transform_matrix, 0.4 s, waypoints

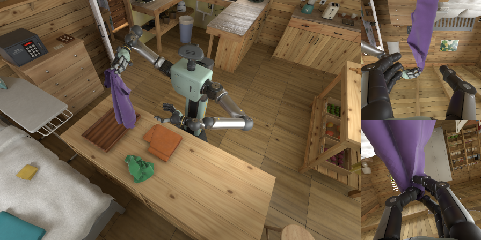R 550 -231 682, 91 24 -34, -20 97 16, 1, tips 0 -7 144, 23 -7 142, 0 12 149, -23 -8 142. L 516 81 486, 15 -99 -8, 99 14 7, 83, tips 0 51 145, 23 -49 147, 0 -50 147, -23 -50 147. Base. Camera 1009 566 1312, -50 -34 -80, -58 81 2
right matrix: -0.368 -0.198 0.909 0.550 0.082 0.966 0.244 -0.231 -0.926 0.164 -0.339 0.682; gripper: 0.001; thumb: 0.000 -0.007 0.144; index: 0.023 -0.007 0.142; middle: 0.000 0.012 0.149; ring: -0.023 -0.008 0.142
left matrix: 0.054 0.988 0.146 0.516 0.094 0.141 -0.986 0.081 -0.994 0.067 -0.085 0.486; gripper: 0.083; thumb: 0.000 0.051 0.145; index: 0.023 -0.049 0.147; middle: 0.000 -0.050 0.147; ring: -0.023 -0.050 0.147
base: 0.000 0.000 0.000

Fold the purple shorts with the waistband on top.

right matrix: -0.365 -0.199 0.910 0.551 0.082 0.966 0.244 -0.232 -0.928 0.163 -0.336 0.682; gripper: 0.000; thumb: 0.000 0.012 0.133; index: 0.023 -0.008 0.141; middle: 0.000 -0.009 0.140; ring: -0.023 -0.011 0.141
left matrix: -0.025 1.000 0.015 0.553 0.067 0.016 -0.998 0.030 -0.997 -0.024 -0.068 0.511; gripper: 0.070; thumb: 0.000 0.039 0.145; index: 0.023 -0.040 0.147; middle: 0.000 -0.041 0.147; ring: -0.023 -0.041 0.147
base: 0.000 -0.001 -0.001
